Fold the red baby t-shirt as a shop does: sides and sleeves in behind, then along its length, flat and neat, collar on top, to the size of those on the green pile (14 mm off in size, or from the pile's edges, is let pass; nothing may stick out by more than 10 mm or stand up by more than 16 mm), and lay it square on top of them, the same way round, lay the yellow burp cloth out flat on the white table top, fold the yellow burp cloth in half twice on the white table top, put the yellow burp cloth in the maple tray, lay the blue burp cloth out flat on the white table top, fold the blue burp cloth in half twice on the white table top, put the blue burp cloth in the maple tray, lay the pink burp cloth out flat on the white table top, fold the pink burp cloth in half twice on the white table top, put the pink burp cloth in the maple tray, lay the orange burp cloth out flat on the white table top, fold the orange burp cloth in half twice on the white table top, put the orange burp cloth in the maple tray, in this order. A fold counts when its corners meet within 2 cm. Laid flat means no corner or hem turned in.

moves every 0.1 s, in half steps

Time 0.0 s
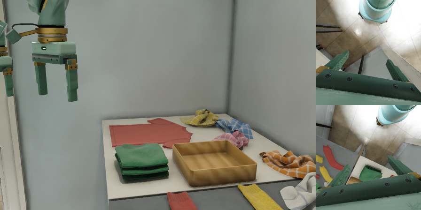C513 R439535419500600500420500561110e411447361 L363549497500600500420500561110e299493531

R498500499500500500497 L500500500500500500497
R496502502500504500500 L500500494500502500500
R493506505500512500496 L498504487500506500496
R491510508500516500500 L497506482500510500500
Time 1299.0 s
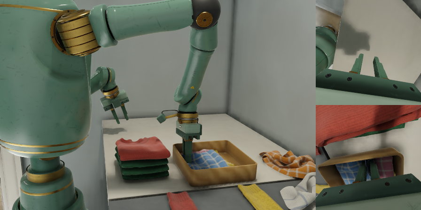C513 R524599467501599486479514597012e527483437 L462591554529594520590466529030e383574549

R499498502500500500504e500500500
R499498502
R500496500500500500497
R498498499500500500492
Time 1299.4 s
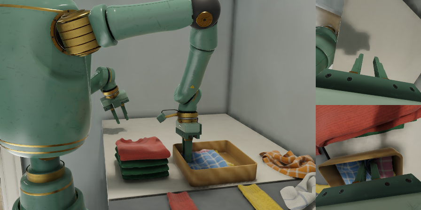C513 R524598467501599486479514597006e527482437 L462591554529594520590466529030e383574549

hold
R500500500500500500509
hold
hold
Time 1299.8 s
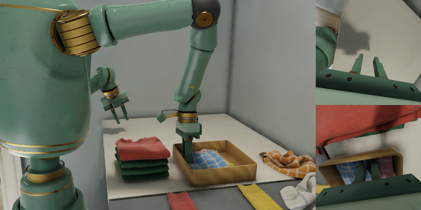C513 R524598467501599486479514597015e527483437 L462591554529594520590466529030e383574549

hold
hold
R499492502503500500500
R499484502
R500478500503500500500
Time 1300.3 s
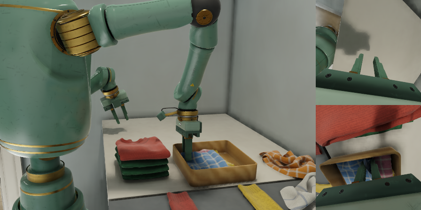C513 R524596467501599487479513597015e526481435 L462591554529594520590466529030e383574549

R500476500504500501500
R502474501504500501500
R503472500504500501505
R503468500504500501500
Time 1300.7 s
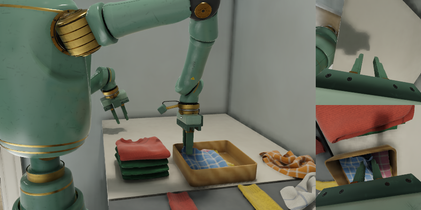C513 R525590468500600491479509597020e525477430 L462591554529594520590466529030e383574549

R504468501506500502504
R507468501507500501500
R510470498507500501507
R513474498506500502500
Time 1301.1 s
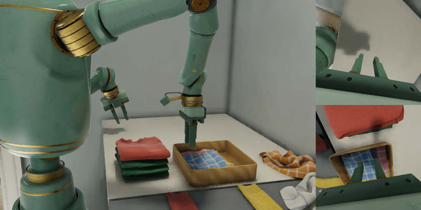C513 R526584468499600496479504598030e523474423 L462591554529594520590466529030e383574549

R515476497506500502506
R519480496506500502500
R521482494506500502505
R524484494506500502500
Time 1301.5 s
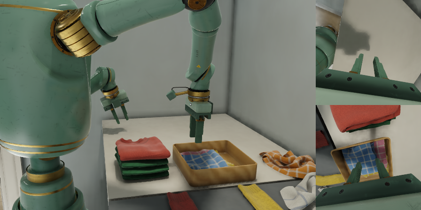C513 R531579466497600501479498598041e520473416 L462591554529594520590466529030e382574549

R524486494506500502504
R521490494504500501500
R518494494504500501500
R511496496
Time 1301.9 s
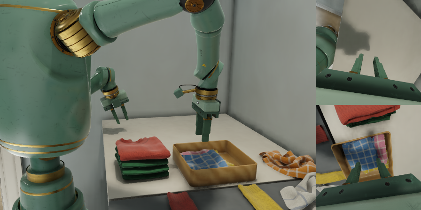C513 R536577465496600505479494598045e519474412 L462591554529594520590466529030e382574549

hold
hold
hold
R490504499496500499497
R482508500
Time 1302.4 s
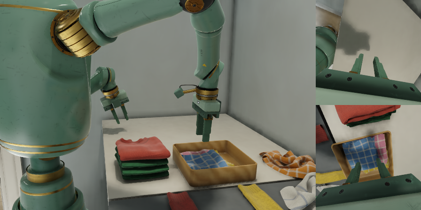C513 R535577465496600504479496598042e519474412 L462591554529594520590466529030e383574549

R476512501493500499497e506498515
R473516501490500499500
R473518501491500498497
R473518504491500498500
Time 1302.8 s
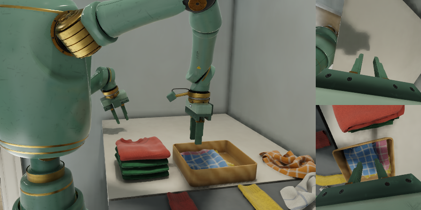C513 R530581465497600497479502598036e521473418 L462591554529594520590466529030e383575548

R475520502490500499497
R475522502492500501500
R477524502493500499497
R482524500
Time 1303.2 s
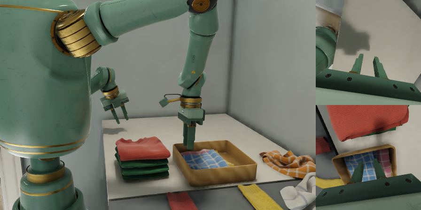C513 R524586466498600491479509597030e523474426 L462591554529594520590466529030e383575548

R486520501498500499497
R489518501498500499500
R494510500497500500497
hold
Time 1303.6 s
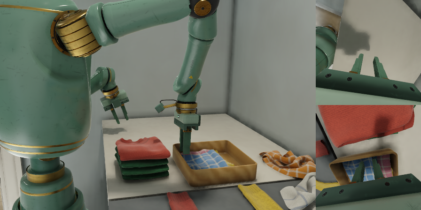C513 R522590466498599489479511597024e525476430 L462591554529594520590466529030e383575548

R500500500500500500497
hold
R498500499500500500497
hold
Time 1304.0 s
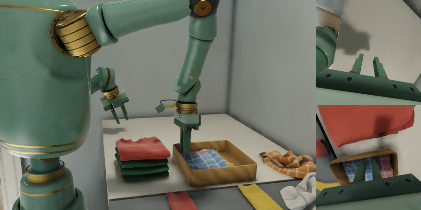C513 R522590466498599489479511597018e525476431 L462591554529594520590466529030e383575548

R500498500500500500497
R500502500
R500508500501500498497
R500510500
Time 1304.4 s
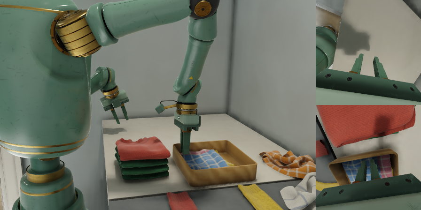C513 R522591466499599489479511597012e525477431 L462591554529594520590466529030e383575548

R500510500500500500497
R500510500
R498510499
R500510500
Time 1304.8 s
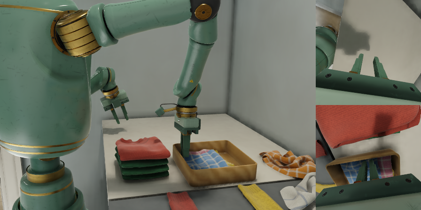C513 R522593466498599489479511597008e526479432 L462591554529594520590466529030e383575548

R500510500
R499510502
R499510502500502500503
R499510502500502500503
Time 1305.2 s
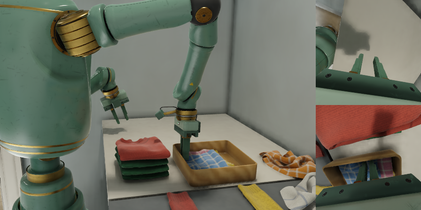C513 R522596466498599489479511597011e526480433 L462591554529594520590466529030e383575548

R500510503500500500497
R502510501
R502510501
R500506500
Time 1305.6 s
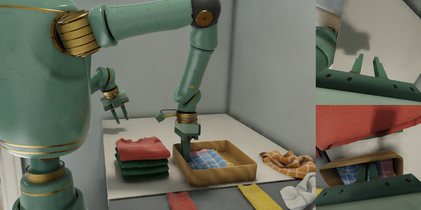C513 R522598467498599489479511597007e527482435 L462591554529594520590466529030e383575548

R498502499501500498497
hold
R500498500500500500507
hold
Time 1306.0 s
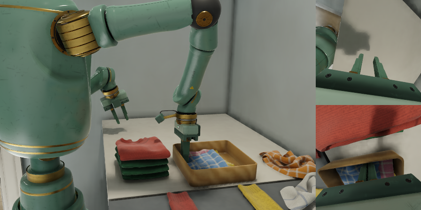C513 R522599467499599489480510597004e527482434 L462591554529594520590466529030e383575548

hold
R498492499
R498484499
R498478499e496490483
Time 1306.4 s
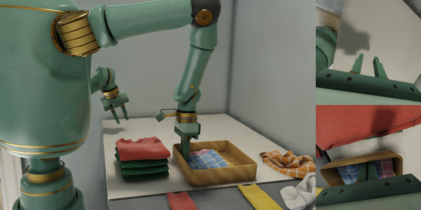C513 R522597466499599489479510597004e526481434 L462591554529594520590466529030e383575548

R498476499502498501500e495488478
R501474498
R503472500500500500506
R504472498502500501500
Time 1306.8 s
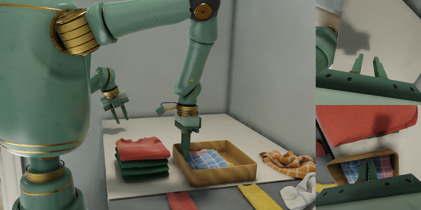C513 R523591466498599490479510597010e525477430 L462591554529594520589466529030e382574549

R507470498504500501505
R510468495506500500500
R511470493506500500505
R515474494504500501500
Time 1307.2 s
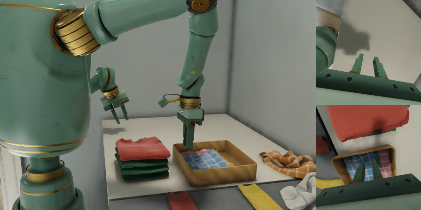C513 R524585466498600493478506597021e523474423 L462591554529594520590466529030e382574549

R516476493506500502508
R519478493507500501500
R521480494506500500507
R521482494504500501500
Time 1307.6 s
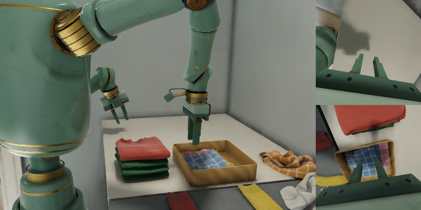C513 R528580464497600498478501598036e520473415 L462591554529594520590466529030e382574549

R521482494506500502506
R521486494
R521490494504500501504
R518492497504500501500
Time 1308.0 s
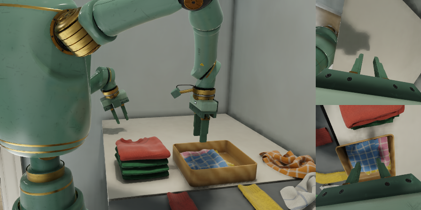C513 R534577463496600503478497598045e518473410 L462591554529594520590466529030e382574549

R515492497
R508496496503500500500
hold
hold
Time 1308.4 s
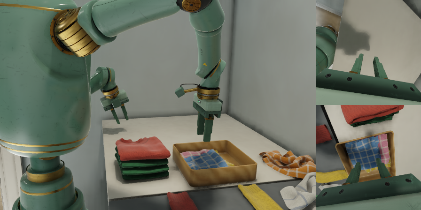C513 R536576462496600505478494597045e517474408 L462591554529594520590466529030e382574549

hold
R495502506497500500500
R488504511496500499497
R484506516496502499500
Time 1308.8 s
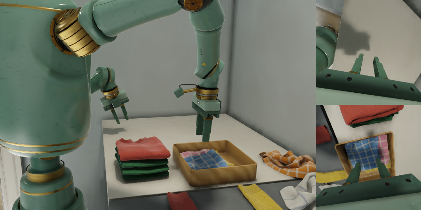C513 R535576463496600503478496598045e518473411 L462591554529594520590466529030e382574549

R481508516496502499500
R480510514496500499500
R480512514496500499497
R480514514496500499500e510502529
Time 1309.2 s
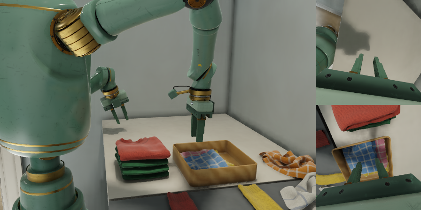C513 R531578466497600500479499598039e521472418 L462591554529594520590466529030e382574549

R479516516494500498497e510502532
R480518514494500498500e510500537
R481518513496500499497
R483520511496500499500
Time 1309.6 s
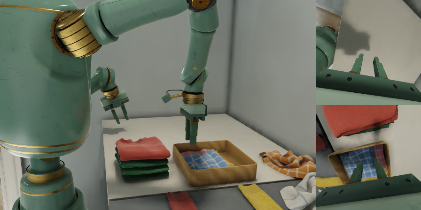C513 R527583470498600495479504598033e523472426 L462591554529594520590466529030e383574548

R484522510496500499497
R484522510
R485522508
R486522507500500500500
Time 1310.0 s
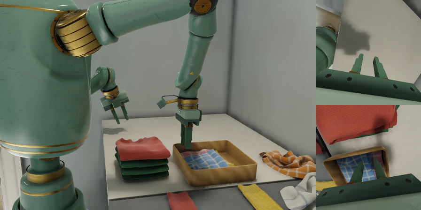C513 R523588472499600493479507598030e525475433 L462591554529594520590466529030e383574548

R489522507498500499497
R492520504e506522508
R493516502500500500497e505524497
hold
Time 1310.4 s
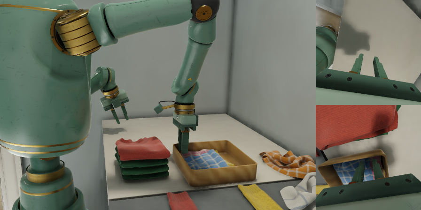C513 R521593473499600492479508598024e526479436 L462591554529594520589466529030e382574549

R498502499500500500497
hold
hold
hold
R500502500
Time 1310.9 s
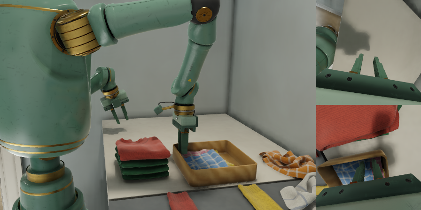C513 R521593473499600492479508598021e526479436 L462591554529594520590466529030e382574549

R500506500
R498510499
R498510499
R500508500
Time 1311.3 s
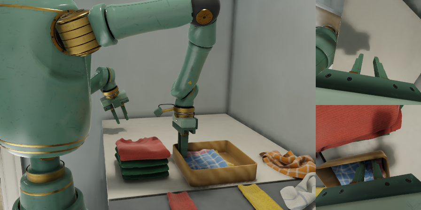C513 R521595473499600492479508598021e526481436 L462591554529594520590466529030e382574549

R500508500
R500508500
R498508499502500501500
R498508499
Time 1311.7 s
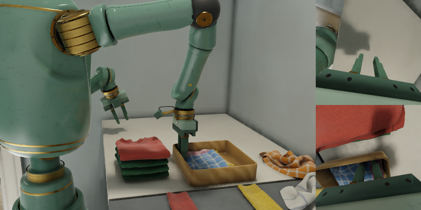C513 R521597473498600492479507598021e527482437 L462591554529594520590466529030e382574549

R498510499
R498510499
R498508499
R500508500
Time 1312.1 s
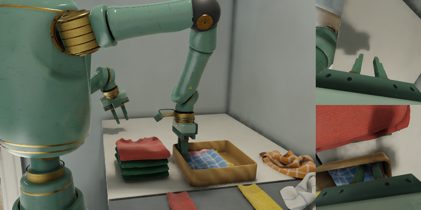C513 R521599473498600492479507598021e527484437 L462591554529594520590466529030e382574549

R500508500
hold
R500498500
hold
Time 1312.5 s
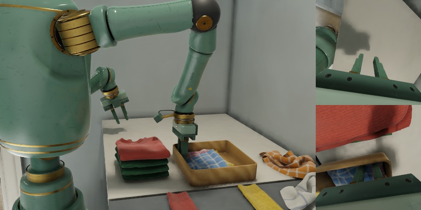C513 R521600473498600492479507598021e527484438 L462591554529594520590466529030e382574549

hold
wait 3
R498500499500500500503
R498500499498500499500
R500500497496500499497
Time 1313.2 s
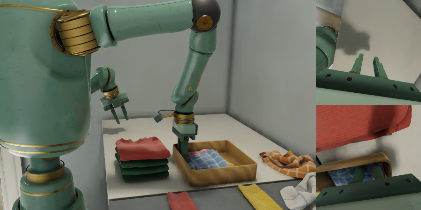C513 R521600473499600492479508598024e527484438 L462591554529594520590466529030e382574549

R500502497
R500502497497500500497
R500500497497500500500
R500500497496500499497
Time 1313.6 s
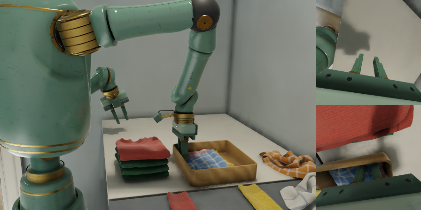C513 R521600472499599489479510597019e527484440 L462591554529594520590466529030e382574549

R500500497
R500500497498500499497
R501500496498500499500
R501500496497500500497
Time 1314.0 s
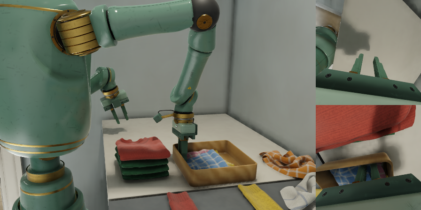C513 R521600472500599487479512597013e527484441 L462591554529594520590466529030e382574549

hold
R500502497500500500497
hold
R500500497498500499500
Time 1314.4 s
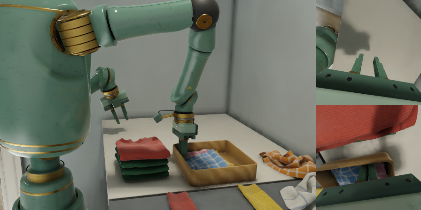C513 R521600471500599487479513597004e527484441 L462591554529594520590466529030e382574549

hold
R500502500500500500497
R498502499500500500500
hold
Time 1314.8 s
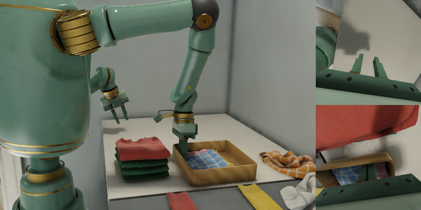C513 R521599471500599486480514597002e527483441 L462591554529594520590466529030e382574549

R500502500
R500500500
R500500500500500500507
R500502500
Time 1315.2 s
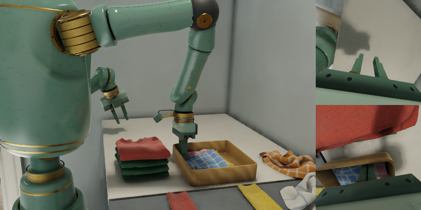C513 R521599471500599486479514597002e527483441 L462591554529594520590466529030e382574549

hold
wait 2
R499500502
Re502508486
hold
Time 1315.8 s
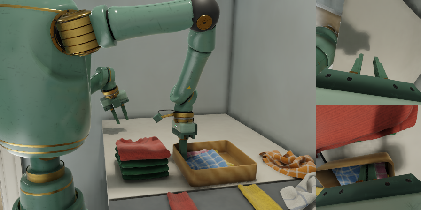C513 R521599471500599485479514597002e527484440 L462591554529594520590466529030e383574549

R500500500502500501514
R499500502499500502507
R499500502
hold
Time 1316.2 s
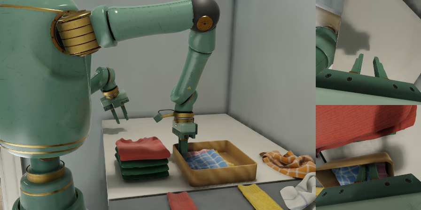C513 R521599471500599485479515597008e527484440 L462591554529594520590466529030e383574548

R498500499502500501497
hold
R500498500501500498507
hold
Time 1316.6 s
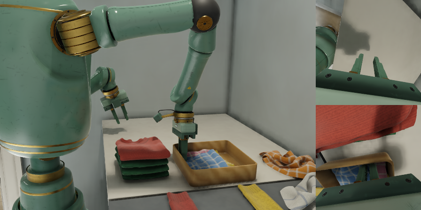C513 R521599471500599486479514597008e527484440 L462591554529594520590466529030e383574548

hold
R500500500500500500497
hold
R500500500500500500506
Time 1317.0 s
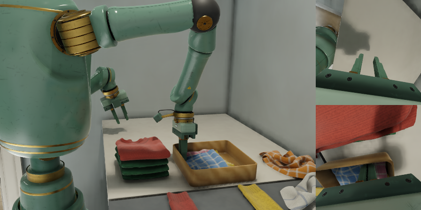C513 R521599471500599486479514597002e527484440 L462591554529594520590466529030e383574548

hold
hold
hold
R497492500
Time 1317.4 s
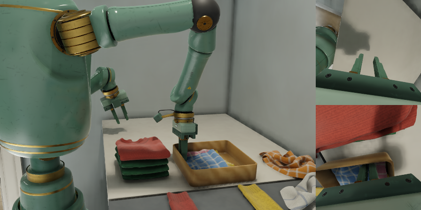C513 R521599471500599486479514597006e527484440 L462591554529594520590466529030e383574548

R497484500502500501500
R498480499
R498478499503500500500
R500474497504500501500
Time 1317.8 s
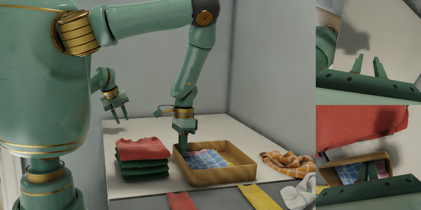C513 R521595471500599488479512597006e527481437 L462591554529594520590466529030e383574548

R500474497504500501505
R501472496
R504472495504500501507
R508472494504500501500
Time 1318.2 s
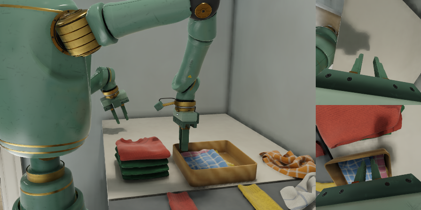C513 R521589470499600491479509597015e525477431 L462591554529594520590466529030e383574548

R512470492504500501505
R516472493504500501500
R519474493504500501506
R519478490504500501500
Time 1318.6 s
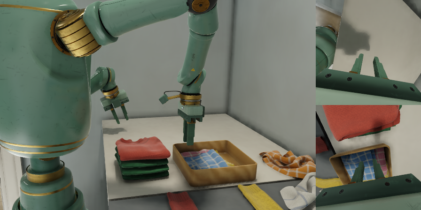C513 R525582468498600495479505598026e523474424 L462591554529594520590466529030e383574548

R517482489506500502506e489502457
R517482489506500502500e490506460
R520482488506500500505
R520486488506500500500
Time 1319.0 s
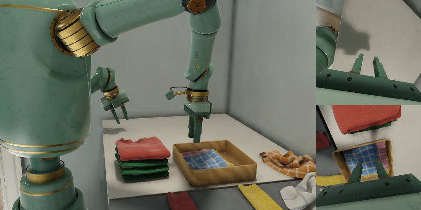C513 R530579466497600500479500598037e520474415 L462591554529594520590466529030e382574549

R520488488504500501500
R522488487503500503500
R520490488504500501508
R516494490
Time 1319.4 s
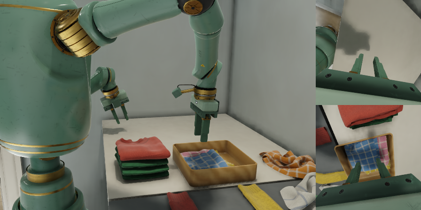C513 R534577463496600503479496598045e518476409 L462591554529594520590466529030e382574549

R513494490503500500500
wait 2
R500500500
hold
B500500501
